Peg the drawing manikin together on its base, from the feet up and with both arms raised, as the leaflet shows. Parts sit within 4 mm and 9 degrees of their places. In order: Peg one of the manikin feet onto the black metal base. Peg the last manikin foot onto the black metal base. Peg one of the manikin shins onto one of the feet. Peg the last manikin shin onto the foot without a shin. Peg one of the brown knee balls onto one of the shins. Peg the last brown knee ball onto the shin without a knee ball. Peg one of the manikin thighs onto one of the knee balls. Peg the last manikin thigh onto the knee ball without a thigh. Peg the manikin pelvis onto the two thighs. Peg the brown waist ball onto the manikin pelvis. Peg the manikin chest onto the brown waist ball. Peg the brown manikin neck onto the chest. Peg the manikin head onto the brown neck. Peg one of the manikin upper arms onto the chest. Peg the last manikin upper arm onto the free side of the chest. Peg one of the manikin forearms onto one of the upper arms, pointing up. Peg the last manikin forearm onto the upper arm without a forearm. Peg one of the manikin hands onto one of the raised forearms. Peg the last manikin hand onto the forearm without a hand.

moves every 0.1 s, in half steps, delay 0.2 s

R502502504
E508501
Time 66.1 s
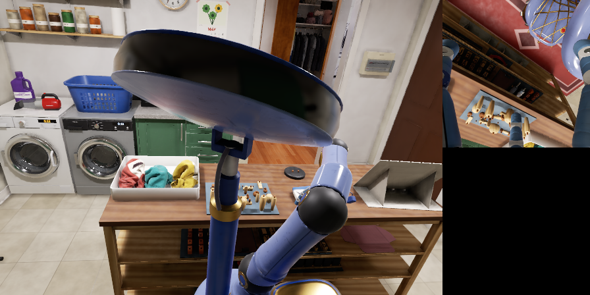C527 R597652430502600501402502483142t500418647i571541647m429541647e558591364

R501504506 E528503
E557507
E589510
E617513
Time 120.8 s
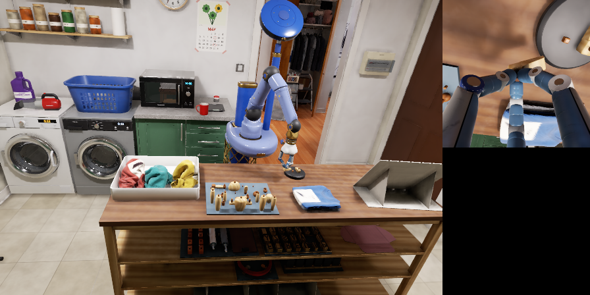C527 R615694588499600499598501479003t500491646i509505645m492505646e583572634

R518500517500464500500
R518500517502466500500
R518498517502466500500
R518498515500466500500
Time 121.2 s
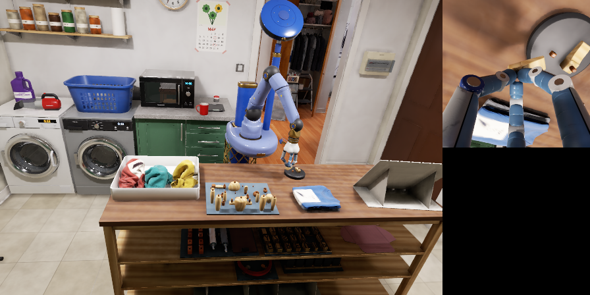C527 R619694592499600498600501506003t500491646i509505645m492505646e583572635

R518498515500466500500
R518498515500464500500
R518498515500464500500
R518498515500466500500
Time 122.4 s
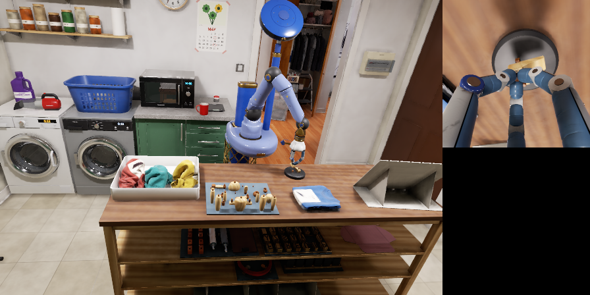C527 R631696601499600498572503569003t500491646i509505645m492505646e586573633

R500504500
hold
hold
R498502498500496500500
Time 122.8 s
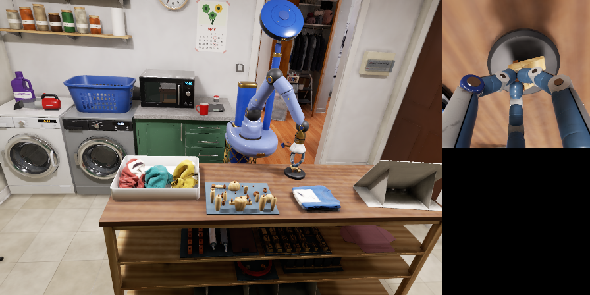C527 R631699601499600498572503569003t500491646i509505645m491505646e587574631

R498504498500494500500
R498506500
R500508500
R500510500
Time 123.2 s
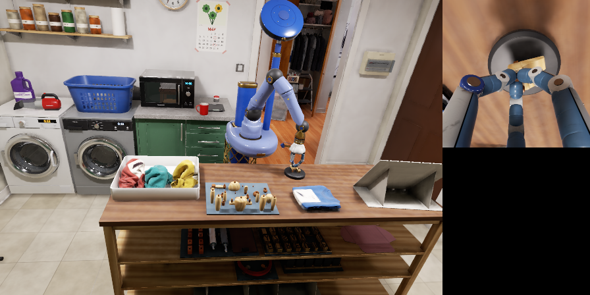C527 R631699601499600498570503571003t500491646i509505645m491505646e587575631

R498510500
R498506502
hold
R500500500
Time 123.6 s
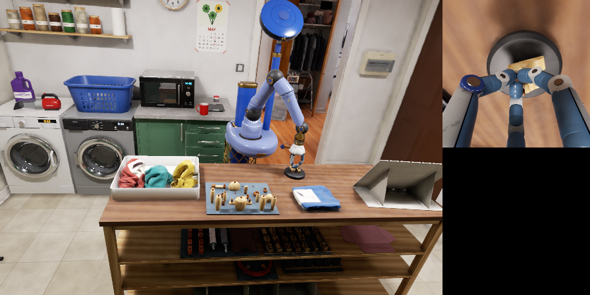C527 R631702601499600498570503571003t500491646i509505645m491505646e588576630

hold
hold
R500506500
R500512500t500505498i494495496m506498498
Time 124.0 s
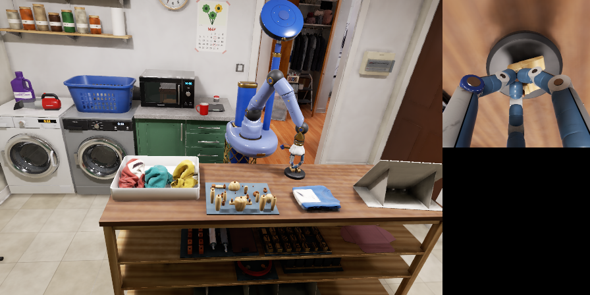C527 R631702601499600497570503571003t500491646i509505646m491505646e588576629

Rt500502499i498498499m502499499
Rt500499500i500501500m499500500
Ri501501500m498501500
Rt500499500i502501500m498501500
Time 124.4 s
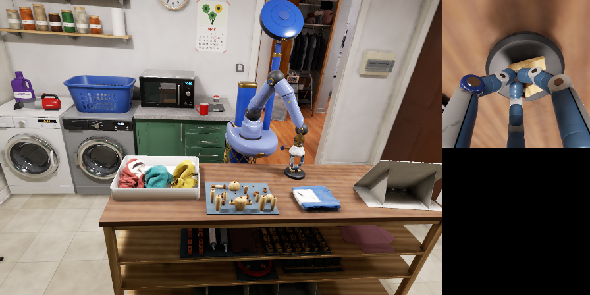C527 R631704601499600498570503571004t500491646i509505646m491505646e589577629

Rt500498500i502501500m498502500
Rt500496499i503502500m497503500
Rm497502500
Rt500497500
Rt500498501i502501501
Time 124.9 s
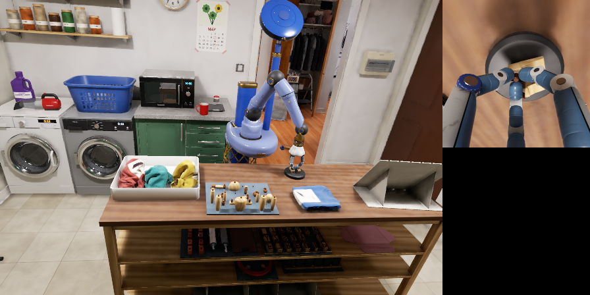C527 R631703601499600498570503571010t500487646i511506646m488507646e589577629

Rt500498501m499501500
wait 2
R502486500
R500470498
R491462495
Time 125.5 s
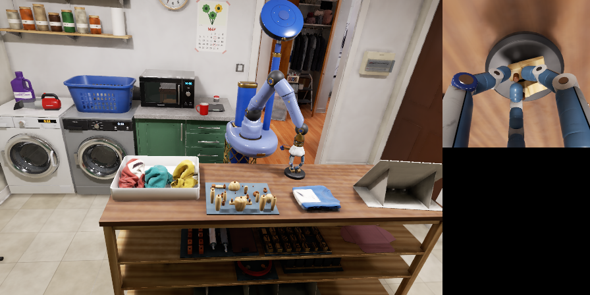C527 R631703601499600498570503571017t500484646i514508647m486508646e589577629

R480464487500504500500t500497500i503502500m497501500
R465474477500510500500t500491500i508505500m492504500
R448484466500516500500t500491500i508505500
R430488454498524500500
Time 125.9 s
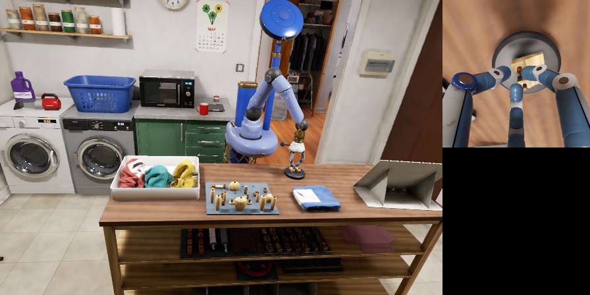C527 R629696600499600497571503570018t500483646i514508647m485509646e585573633

R415490446498528502500
R411492445498530502500
R413492443496530499500
R413490443496532499500
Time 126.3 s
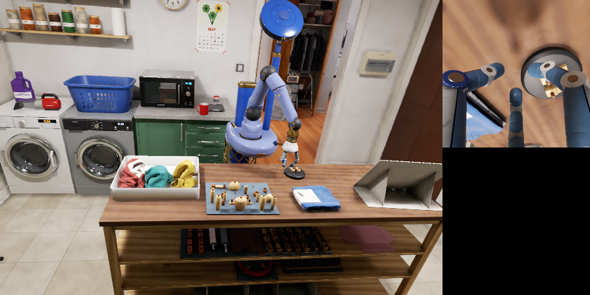C527 R614693590498600497582503557035t500474646i522513647m478512646e577571634

R411490443496532501500
R415492446496530501500
R415492446496530499500
R415494446496530499500
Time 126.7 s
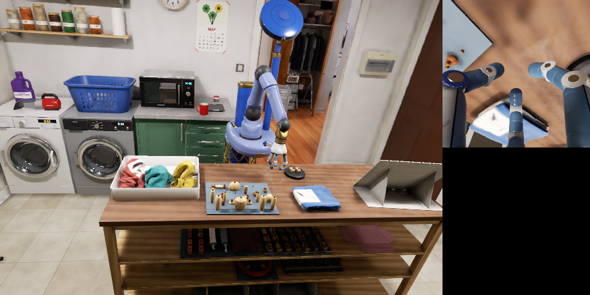C527 R594691578498600495593504536036t500474646i522513647m478512646e570571633

R417494446496530501500
R417492444496532501500
R415490446496532499500
R413492445494530499500
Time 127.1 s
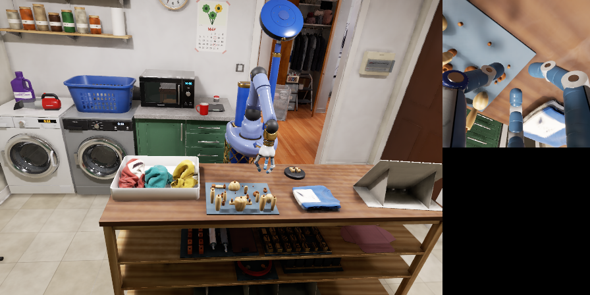C527 R575690566497600493599504513036t500474646i522513647m478512646e563574630

R411492443494530499500
R413488443494530499500
R413486443496530499500
R413488443496530499500
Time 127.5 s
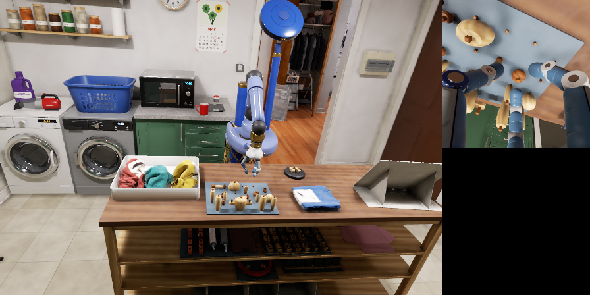C527 R555688553496600491599503489036t500474646i522513647m478512646e556578625

R415490444494530499500
R417490444494530497500
R417488444494530497500
R413490443494530499500
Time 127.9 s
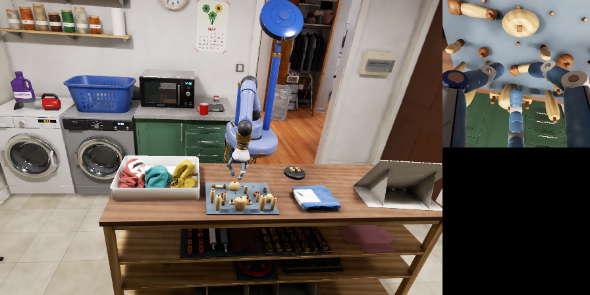C527 R536685540495599490594501466036t500474646i522513647m478513646e550585619

R415492446494530499500
R426494453494526499500
R443498464494520499500
R460510472496512499500
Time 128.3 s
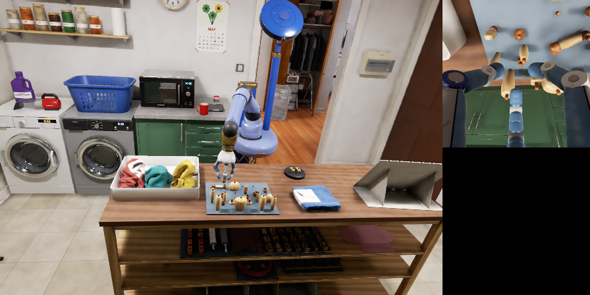C527 R517683528494599488584498445036t500474646i522513647m478513646e542598611

R471522480498506500500
R484528488
R495524495
R500514500
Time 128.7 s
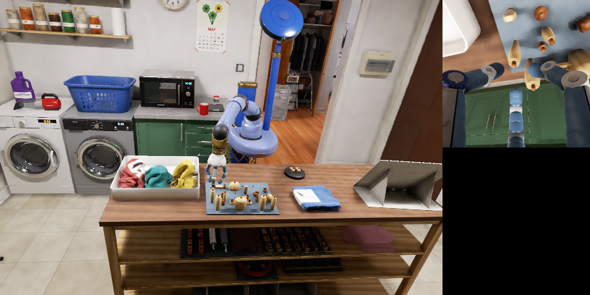C527 R507685522494599487577496437036t500474646i522513647m478513646e538610606

hold
hold
hold
R500512500
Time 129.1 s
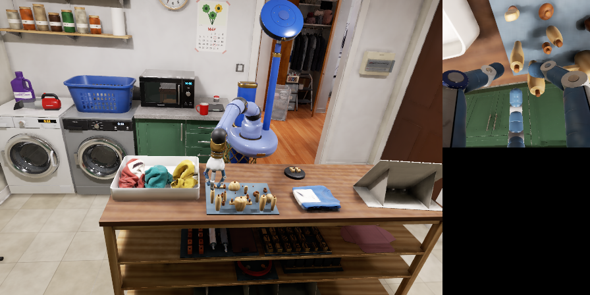C527 R506688521494599486577496436036t500474646i522513647m478513646e538612605

R500526500
R498540500
R500548502
R500540502
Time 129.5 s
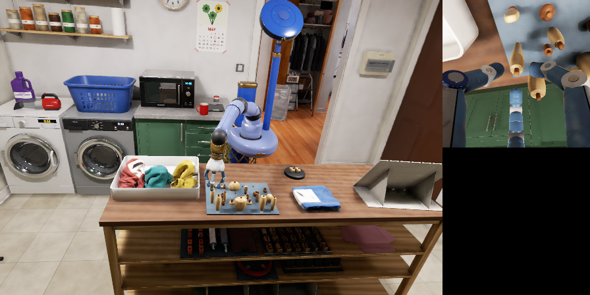C527 R506691521494599486577496436036t500474646i522513647m478513646e538612605

R500522500
R500510500
hold
hold
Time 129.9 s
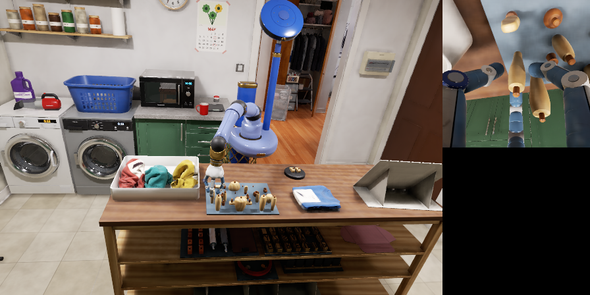C527 R506699521494599486577496436036t500474646i522513647m478513646e537616604

Rt500505500i495497500m504498500
Rt500510500i491495500m509495500
Rt500503499i496497498m504498499
Rt500501500i499499500m501500500
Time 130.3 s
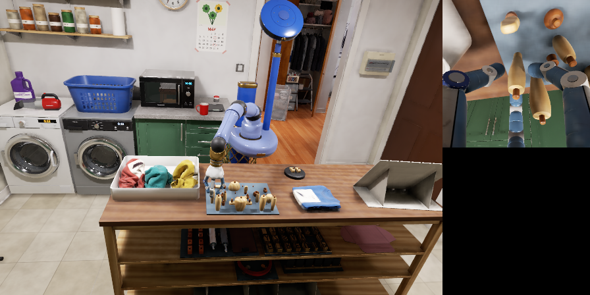C527 R506700521494599486577496436031t500476646i520512647m479512646e537616603

Rt500503500i497498500m503499500
Rt500503500i497499500m503499500
Rt500505498i493496497m507496497
Rt500501499i498499499m501499499
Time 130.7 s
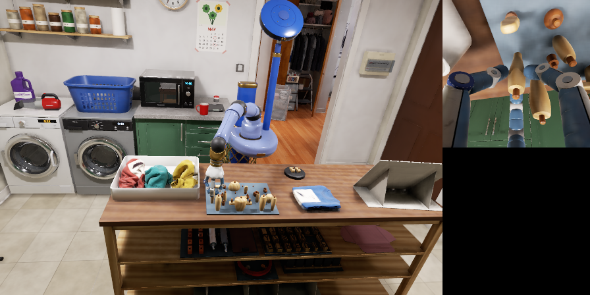C527 R506700521494599486577496436022t500481646i516509647m484510646e537616603

Rt500504499i495497498m505497498
Rt500507497i491495496m508495496
R500498500m509495496
R500494500
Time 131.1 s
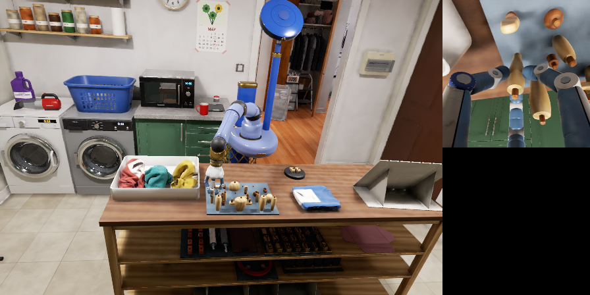C527 R506700521494599486577496436019t500482646i515509646m485509646e537616603

R500490500
R500484502
R500476502
R500464502
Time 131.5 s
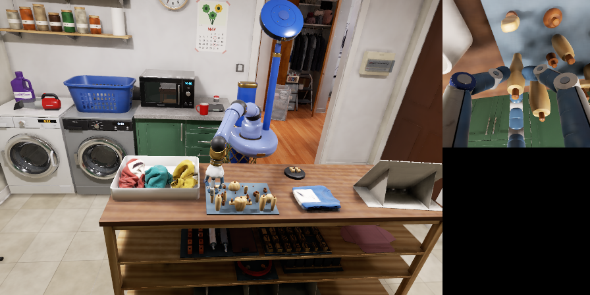C527 R506698521494599486577496436018t500483646i515508646m485509646e537615604

R500460500
R500464500
R500474500
R500486500
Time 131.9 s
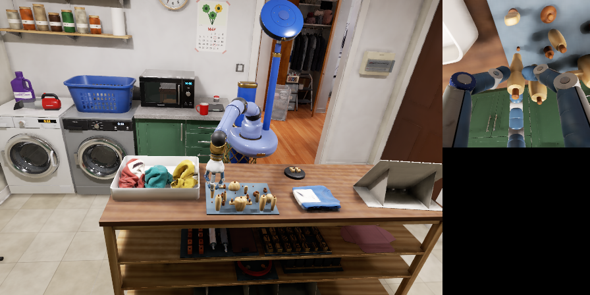C527 R506691521494599486577496436018t500483646i515508646m485509646e537612605

hold
hold
hold
R500486500
R500468500
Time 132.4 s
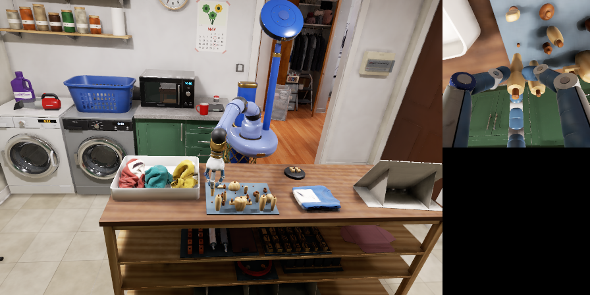C527 R506688521494599486577496436018t500483646i515508646m485509646e538611605

R506452503
R511444506
R528454516
R544470529500498500500
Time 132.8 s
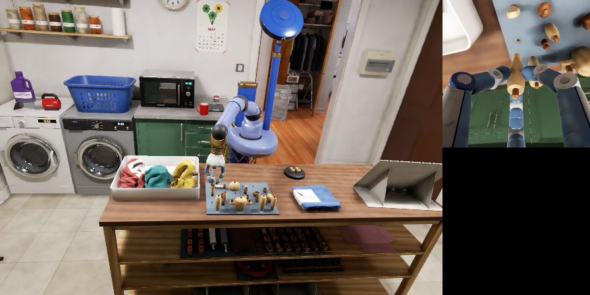C527 R506682521494599486577496436018t500483646i515508646m485509646e538609606

R561486539
R576498545502498500500
R584502548502496500500
R588502551502496498500
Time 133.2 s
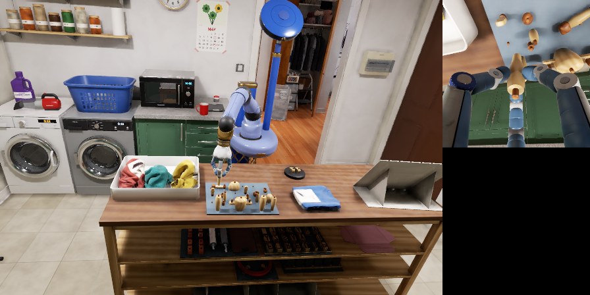C527 R516675527494599485578496437018t500483646i515508646m485509646e543596612

R587502553502496498500
R589502555
R591502557502496498500
R591504555
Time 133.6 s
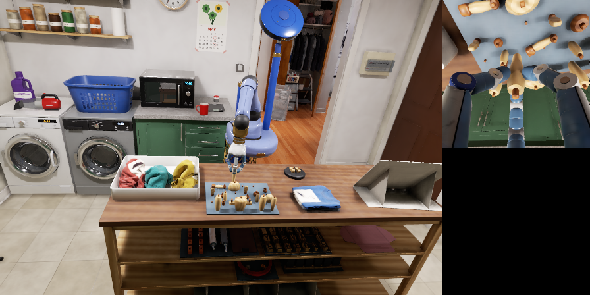C527 R535676538494599485579496439018t500483646i515508646m485509646e552582621

R587504553502496500500
R587502553
R587502557502496498500
R587504559
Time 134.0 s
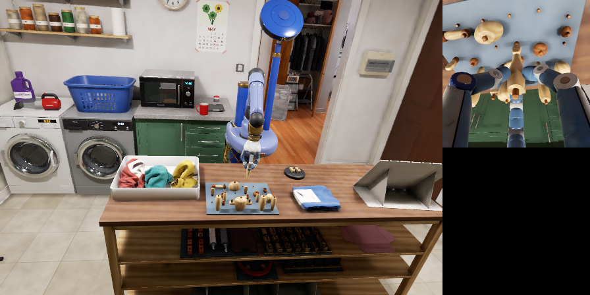C527 R555677550494599485581496441018t500483646i515508646m485509646e561574630

R587506557502496498500
R585506554
R587506555502496498500
R589506555
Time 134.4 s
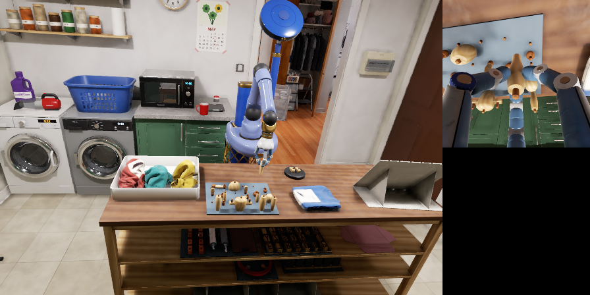C527 R575678563495599486583496444018t500483646i515508646m485509646e569569638

R589506553502496500500
R590506551
R588504551500496498500
R587502553500496498500
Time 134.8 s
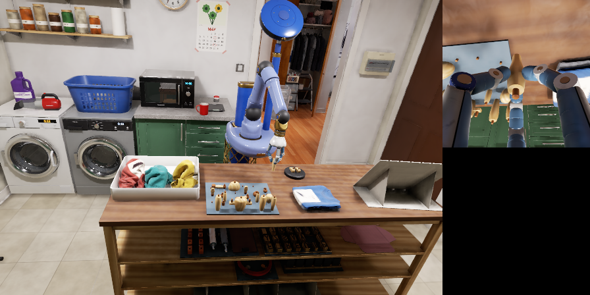C527 R595679575495599486584496446018t500483646i515508646m485509646e576566643

R589502553
R592502551502496498500
R593504554
R587506555500496500500
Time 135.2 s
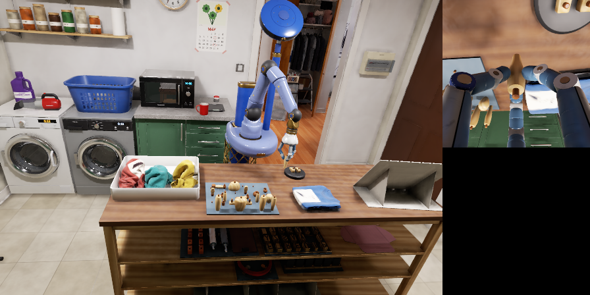C527 R614680587496599486585496447018t500483646i515508646m485509646e582566647

R572506547500496500500
R557506536
R543512524
R528520516
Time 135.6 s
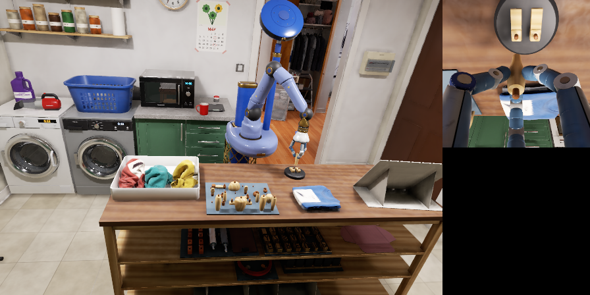C527 R633681598496599486587497450018t500483646i515508646m485509646e589567647

R513524508500498498500
R504522503
R500514500
hold
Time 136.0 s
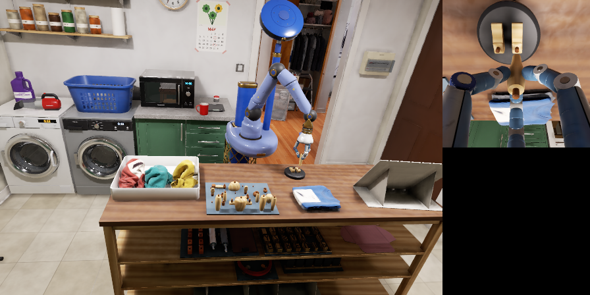C527 R640685602496599486587496451018t500483646i515508646m485509646e593569646

R498498500
hold
hold
hold
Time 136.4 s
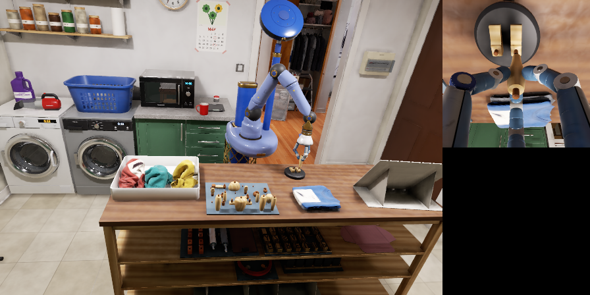C527 R640687602497599486587496451018t500483646i515508646m485509646e594569645

R500502502
R500506502
R498506502
R498506500
R500508500
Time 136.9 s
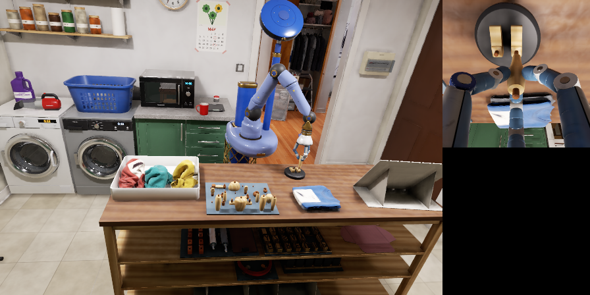C527 R640688602497599486587496451018t500483646i515508646m485509646e594569645

R500510500
R500506500
R500502500
hold
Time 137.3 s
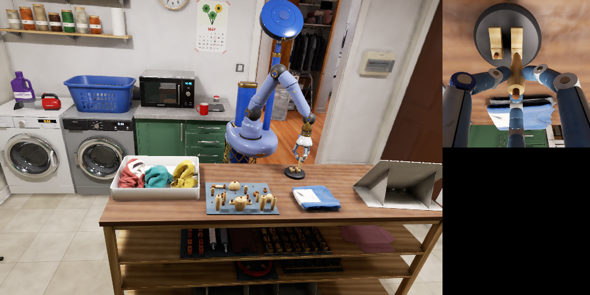C527 R640690602497599486587496451018t500483646i515508646m485509646e595570644

hold
R500506500
R500510500t500504498i493496496m506496497
R500508500t500501500i498499499m502499499
Rt500499500i501500500m499500500
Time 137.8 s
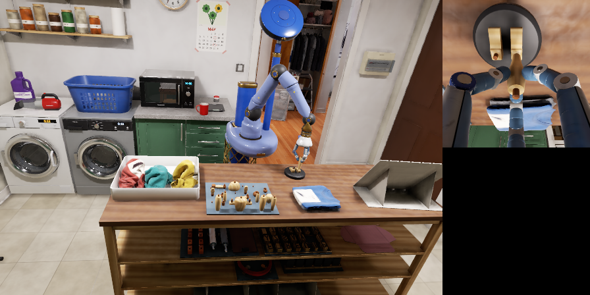C527 R640691602497599486587496451018t500483646i515508646m485509646e595570643

Rt500499500i501501500m499501500
Rt500498500i502501500m499501500
Rt500498500i502501500m498501500
Rt500496500i503502500m497502500
Ri504502500m497502500
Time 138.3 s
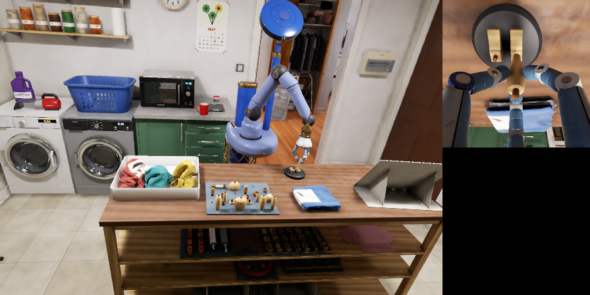C527 R640692602497599486587496451022t500481646i516509646m483509646e596571643

Rt500497500i503502500m497502500
hold
Rt500498501
hold
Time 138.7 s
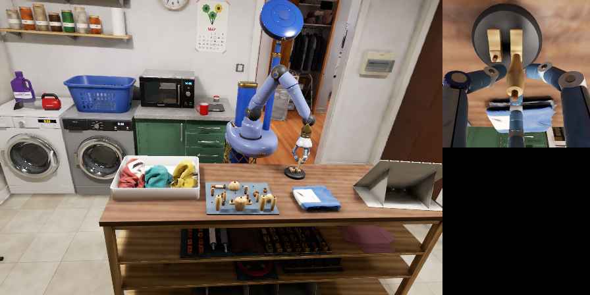C527 R640692602497599486587496451030t500477646i520511646m480512646e596571643

Ri501501500
Rm499500501
hold
R500496500
R500484500
R500468502
R498446500
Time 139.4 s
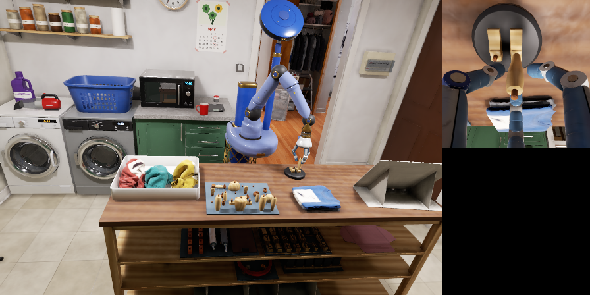C527 R640691602497599486587496451033t500475647i521512646m478512647e596571643

R495430493t500499500i501501501m499501500
R487434478502502500500
R475450460502504502500
R466474443502504502500
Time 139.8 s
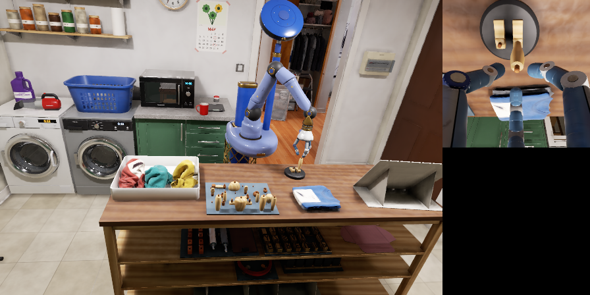C527 R639678601497599486587495451034t500475647i522513647m478512647e591567648

R459492432502504500500
R450504422502506500500
R443510415
R442510413500504500500
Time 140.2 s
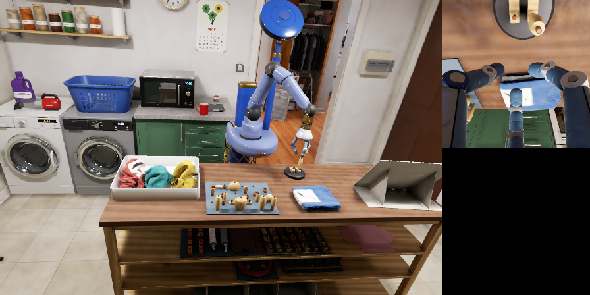C527 R631673588496599488585497448036t500474647i522513647m477513647e587567646

R442508413500506500500
R446508414500506502500
R450510412500504502500
R450510412500504500500
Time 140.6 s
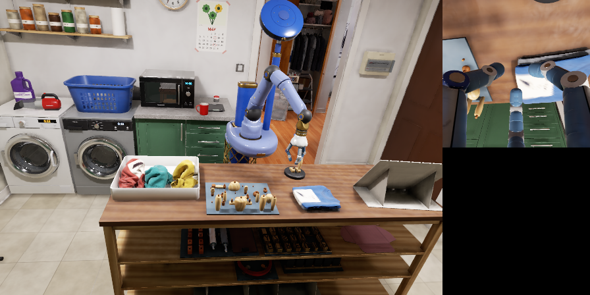C527 R618675569495599490583498445036t500474647i522513647m477513647e584571636

R448510412500506500500
R444510413
R441510415500504502500
R442510413500506502500
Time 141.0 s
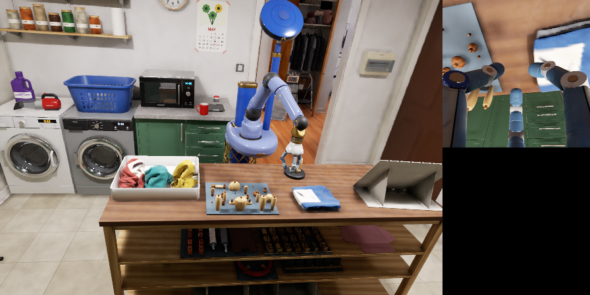C527 R607678549495599491581499442036t500474647i522513647m477513647e582579624

R444510411498506500500
R446510412498504500500
R448510414500504502500
R452512425500504502500
